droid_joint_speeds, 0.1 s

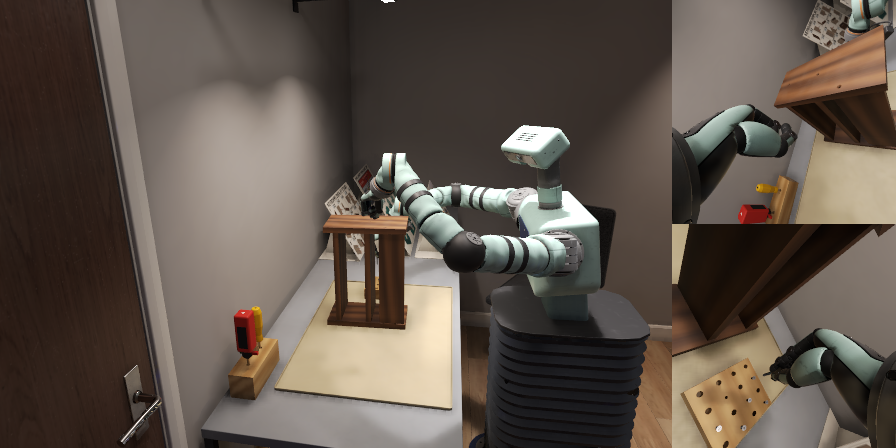R joints 74 63 -59 103 84 -79 62, 576 -196 170, 1 -8 -100, 95 32 -2, 0, tips 12 36 104, 19 40 105, 5 42 106. L joints 95 65 -45 91 123 -97 41, 548 163 407, 4 -3 -100, -77 64 -5, 0, tips 29 -54 86, 17 -35 53, 5 -33 53. Torso joints 230. Base. Camera 362 1445 821, 21 -93 -31, -98 -21 -4

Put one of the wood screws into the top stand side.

[0.49, -0.18, 0.08, -0.38, 0.36, -0.31, -0.26, 1.00, 0.000, 0.000, 0.000, 0.000, 0.000, 0.000, 0.000, 0.000, 0.000, 0.00, 0.00, 0.00, 0.00, 0.00, 0.00, 0.00, 1.00, 0.000, 0.000, 0.000, 0.000, 0.000, 0.000, 0.000, 0.000, 0.000, 0.000, 0.000, 0.000, 0.00]
